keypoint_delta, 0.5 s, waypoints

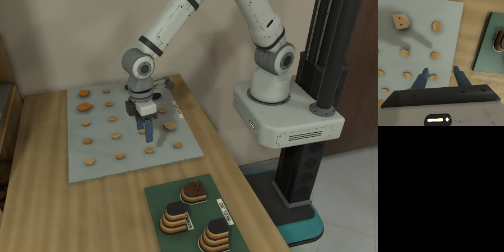R -135 603 816, 0 100 -1, 47 -1 -88, 62. Base. Camera 709, 0 58 81, 100 0 0

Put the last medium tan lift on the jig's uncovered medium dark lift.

R375501635481500488516500513 B500500500
